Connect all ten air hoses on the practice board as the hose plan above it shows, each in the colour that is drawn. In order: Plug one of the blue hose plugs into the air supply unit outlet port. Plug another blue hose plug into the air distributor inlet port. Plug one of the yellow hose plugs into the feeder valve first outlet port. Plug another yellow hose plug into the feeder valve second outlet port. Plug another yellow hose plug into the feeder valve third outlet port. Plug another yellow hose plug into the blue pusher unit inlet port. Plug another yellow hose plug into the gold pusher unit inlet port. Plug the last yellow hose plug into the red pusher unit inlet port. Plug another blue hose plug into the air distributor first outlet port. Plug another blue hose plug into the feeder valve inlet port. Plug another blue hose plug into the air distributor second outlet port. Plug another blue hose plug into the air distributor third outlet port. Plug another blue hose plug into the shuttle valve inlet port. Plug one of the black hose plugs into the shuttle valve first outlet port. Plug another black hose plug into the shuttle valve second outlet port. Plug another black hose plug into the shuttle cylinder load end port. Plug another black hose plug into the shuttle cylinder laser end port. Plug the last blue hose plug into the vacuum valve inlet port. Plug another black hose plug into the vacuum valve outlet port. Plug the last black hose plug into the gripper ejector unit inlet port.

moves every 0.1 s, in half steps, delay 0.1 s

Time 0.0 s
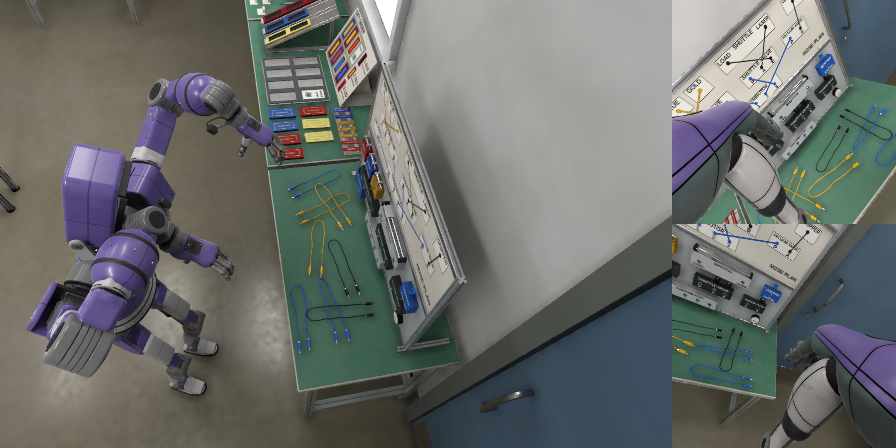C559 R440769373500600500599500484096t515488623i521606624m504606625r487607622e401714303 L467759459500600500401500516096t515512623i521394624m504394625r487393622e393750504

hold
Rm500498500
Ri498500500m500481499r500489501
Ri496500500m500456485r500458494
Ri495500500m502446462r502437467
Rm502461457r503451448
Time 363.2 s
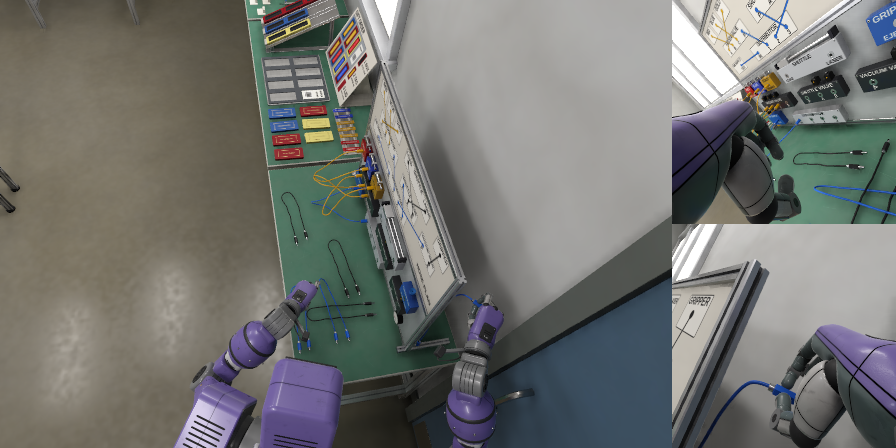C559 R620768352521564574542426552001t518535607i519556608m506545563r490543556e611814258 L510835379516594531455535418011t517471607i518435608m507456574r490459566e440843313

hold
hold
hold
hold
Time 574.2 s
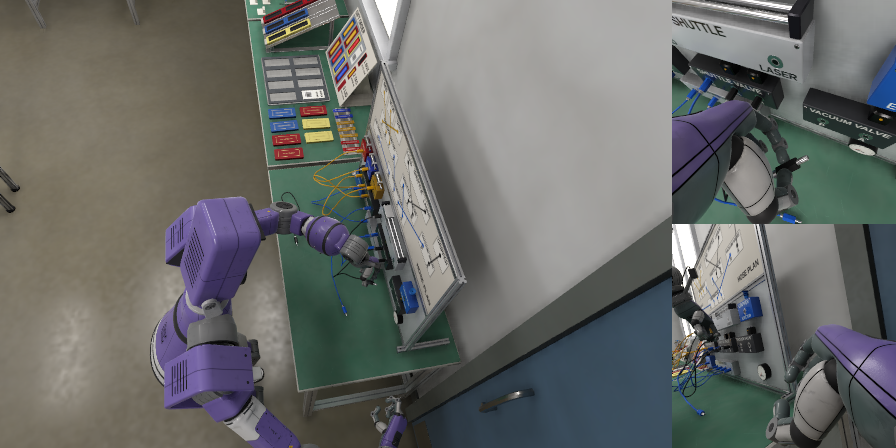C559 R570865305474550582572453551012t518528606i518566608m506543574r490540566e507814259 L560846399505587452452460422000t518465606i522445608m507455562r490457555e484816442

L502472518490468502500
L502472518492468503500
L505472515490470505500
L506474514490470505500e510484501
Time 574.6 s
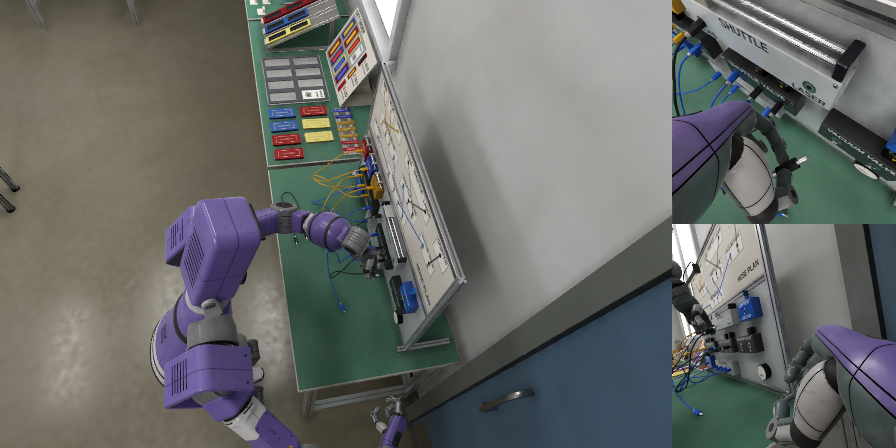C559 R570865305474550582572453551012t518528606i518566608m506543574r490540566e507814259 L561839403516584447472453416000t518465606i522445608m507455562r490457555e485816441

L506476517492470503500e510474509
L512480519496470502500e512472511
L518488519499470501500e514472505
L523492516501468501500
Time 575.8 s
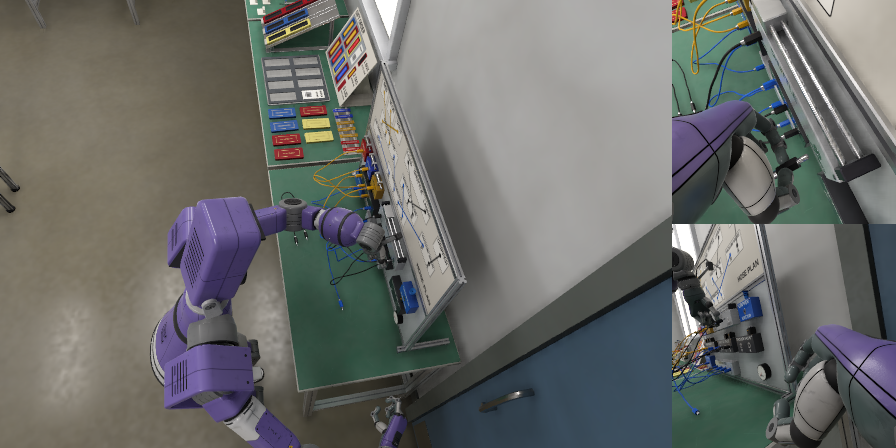C559 R570865305474550582572453551012t518528606i518566608m506543574r490540566e507814259 L570833410537583458514451414000t519465606i522445608m507455562r490457555e492807439

L503500503499500507500e507484501
L504500501498502509500
L504498501498502509500t501493496i500507496e511478500
L504498501498502509500
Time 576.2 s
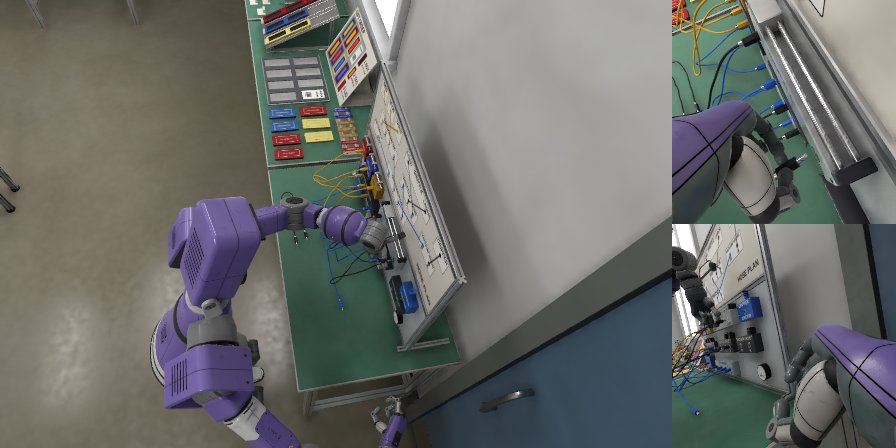C559 R570865305474550582572453551012t518528606i518566608m506543574r490540566e507814259 L570834410533584457516450415000t520465606i520445608m507455562r490457555e494804439

L504496501498502509500e511480497
Li501506496
L501500499500500503500
L500502500
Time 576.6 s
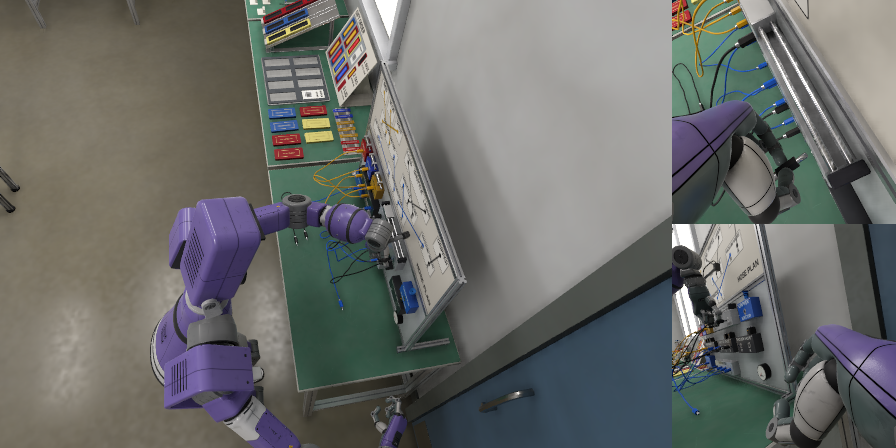C559 R570865305474550582572453551012t518528606i518566608m506543574r490540566e508814259 L571833410528585456518450415000t520465606i519445608m507455562r490457555e496801438

hold
hold
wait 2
L500498500501504499500
L501498501500508497500
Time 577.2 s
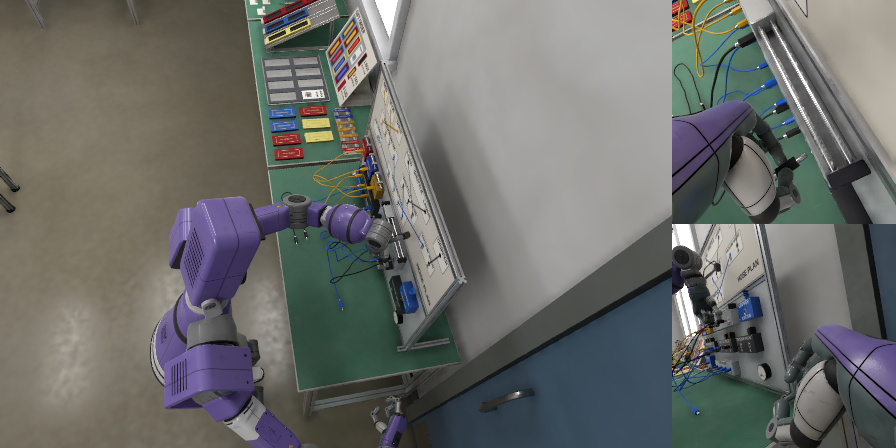C559 R570865305474550582572453551012t518528606i518566608m506543574r490540566e507814259 L571833410528585456518451415000t520465606i519445608m507455562r490457555e496801438

L501498501500510497500
L503500500500510497500
L503500500501510499500
L501498501501510499500
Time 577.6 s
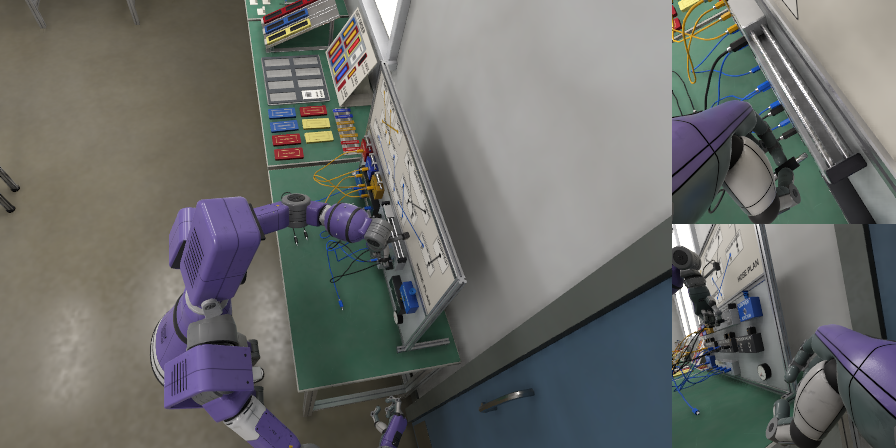C559 R570865305474550582572453551012t518528606i518566608m506543574r490540566e507814259 L571833410526585454511450414000t520465606i519445608m507455562r490457555e495801439

L501498501
hold
Lt500493497
hold
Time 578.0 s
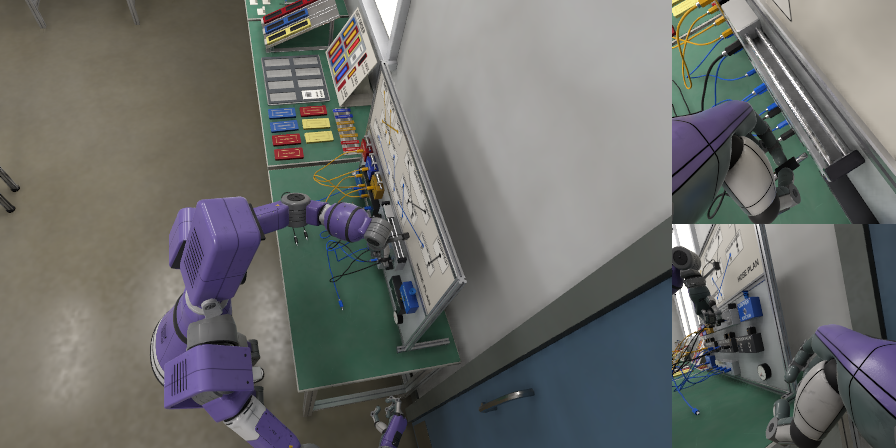C559 R570865305474550582572453551012t518528606i518566608m506543574r490540566e507814259 L571833411525585454507451413000t520465606i519445608m507455562r490457555e495800440

hold
hold
L503498500
L504498501
L506498503
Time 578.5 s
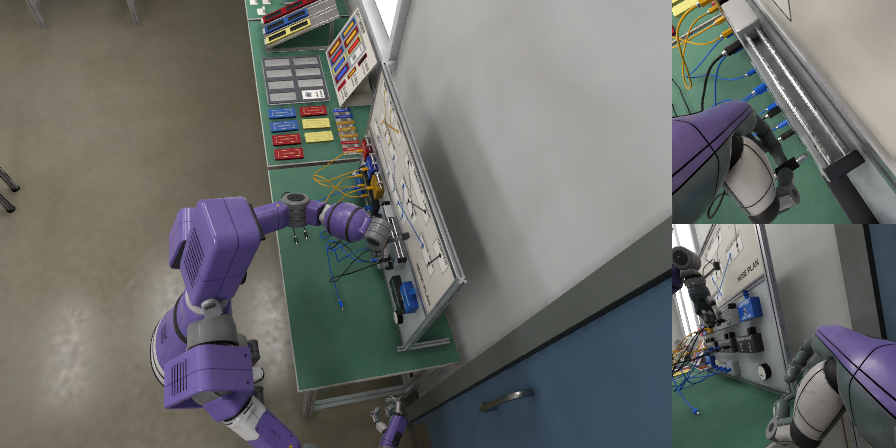C559 R570865305474550582572453551012t518528606i518566608m506543574r490540566e507814259 L571833411525585454507451413000t519465606i519445608m507455562r490457555e495800440

L507498501
L506498500
L506500500
L506500500
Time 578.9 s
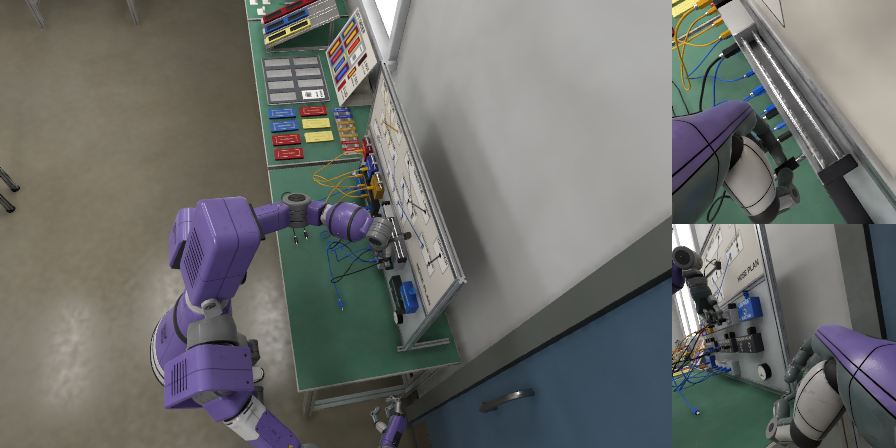C559 R570865305474550582572453551012t518528606i518566608m506543574r490540566e507814259 L573832411525585454507451413000t520465606i519444608m507455562r490457555e496800439

Lt500492496i502508495
Lt500490495i502510494
L503498500t500488493i502512492
Lt500487492i501514491
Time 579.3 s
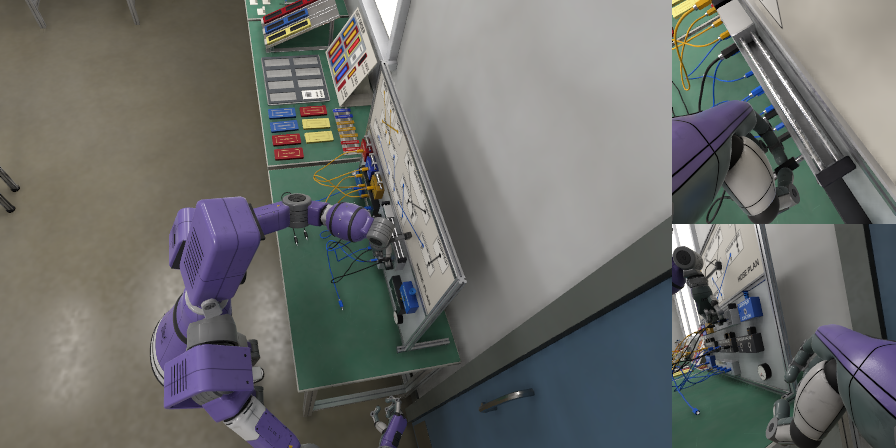C559 R570865305474550582572453552012t518528606i518566608m506543574r490540566e508814259 L573833411525585454508451413000t519465606i520444608m507455562r490457555e496800439

Lt501485491i502515490
Lt501483490i503517488
hold
hold
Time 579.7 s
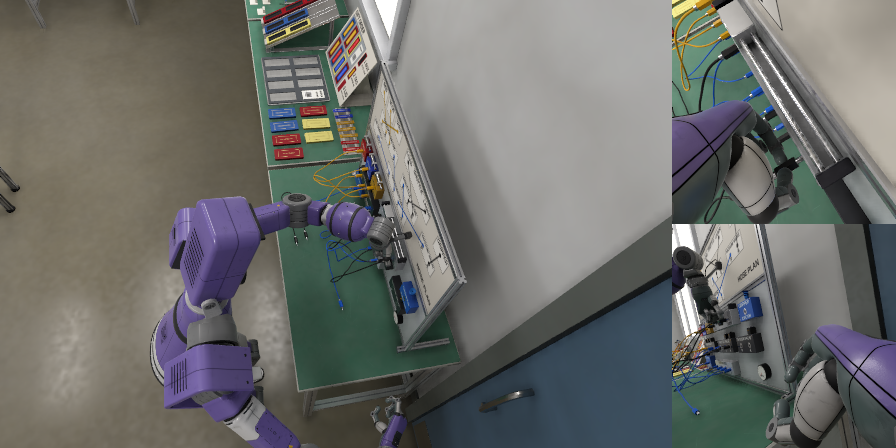C559 R570865305474550582572453551012t518528606i518566608m506543574r490540566e508814259 L573832411525585454508451413000t519465606i519444608m507455562r490457555e496800439

hold
L504500498499500499500t502479487i504520485
L507500498500498497500t503478486i505521484
L508500500t502478485
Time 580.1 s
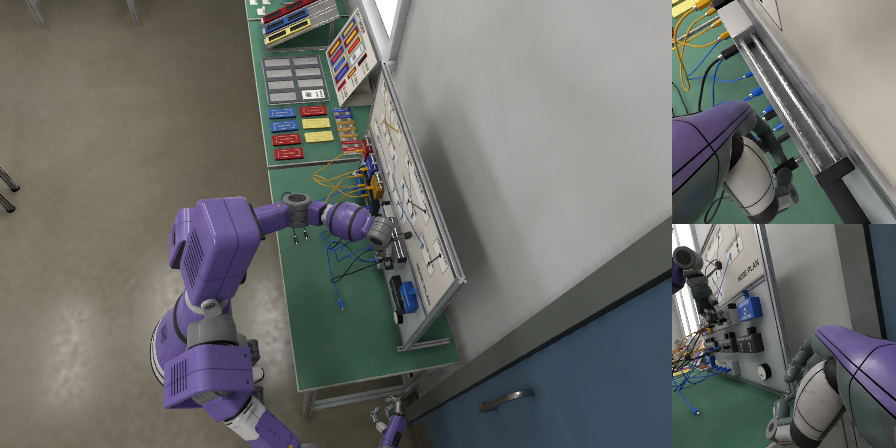C559 R569865305474550582572453551012t518528606i518566608m506543574r490540566e507814259 L573832411526585454508450413000t519464606i519444608m507455562r490457555e496800439

L508500500501498499500i505521483
L510500501500496497500
L510500501500496497500
L513500501500498497500
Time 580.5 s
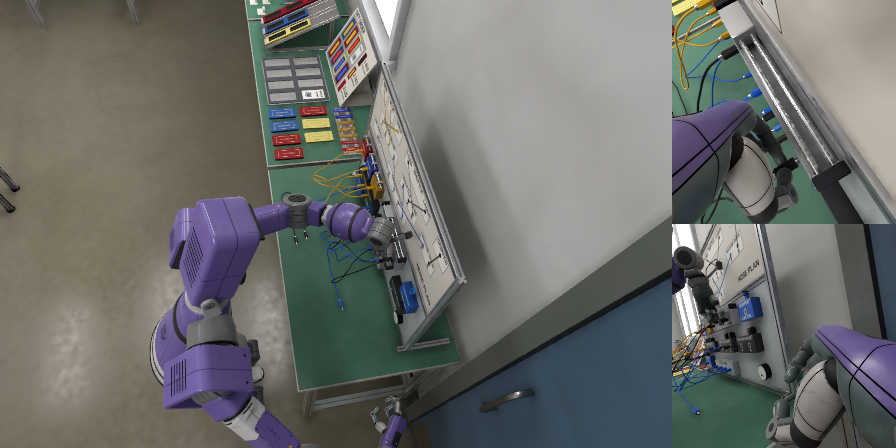C559 R569865305474550582572453551012t518528606i518566608m506543574r490540566e507814259 L574832411528585455509451413000t518464606i519444608m507455562r490457555e496800438

L513500501500498497500
L513500501500496497500
L513500501500496497500
L513500501
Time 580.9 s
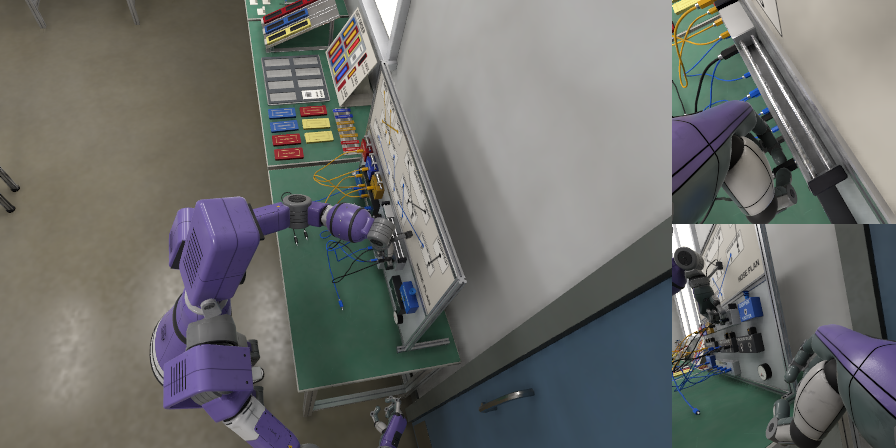C559 R569865305474550582572453551012t518528606i518566608m506543574r490540566e507814259 L576832412531584456510451414000t517464606i519444608m507455562r490457555e497800438

L514500502500498497500
hold
L513500501501498499500
hold
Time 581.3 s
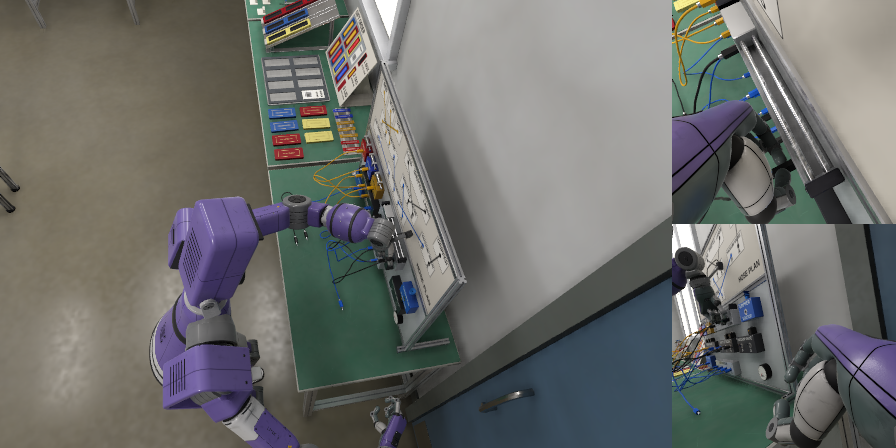C559 R569865305474550582572453551012t518528606i518566608m506543574r490540566e507814259 L576832412532584456511451414000t516464606i519444608m507455562r490457555e497800438

hold
hold
L510500501
L506500500
L501500499
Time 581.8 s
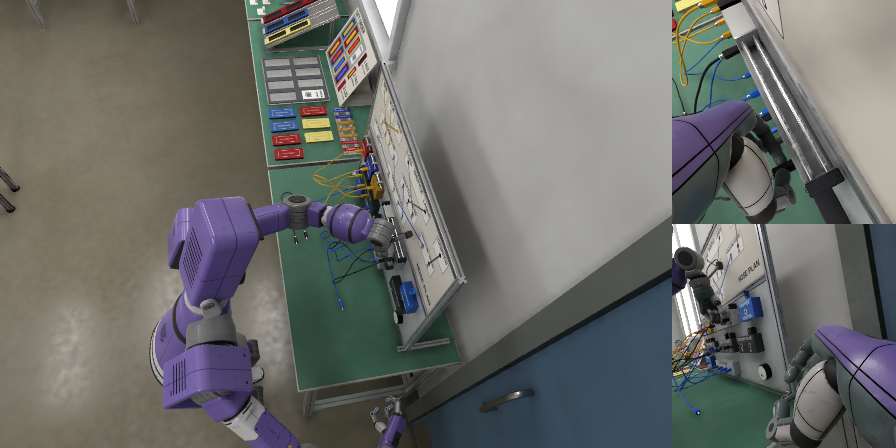C559 R569865305474550582572453551012t518528606i518566608m506543574r490540566e507814259 L576832412533584457511451413000t516464606i518444608m507455562r490457555e497800438

L499500499
L494500497
L493500496t505480487i505520485
L493500496t503484490i504517488
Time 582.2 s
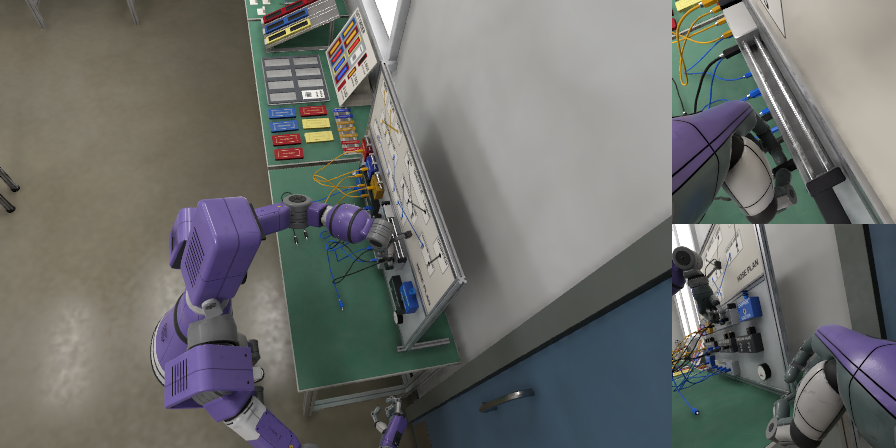C559 R570865305474550582572453551012t518528606i518566608m506543574r490540566e508814259 L576832412533584457511451413000t517464606i519444608m507455562r490457555e496801438

Lt503482488i504519486
Lt503479486i505521484
Lt503478485i505521483
hold
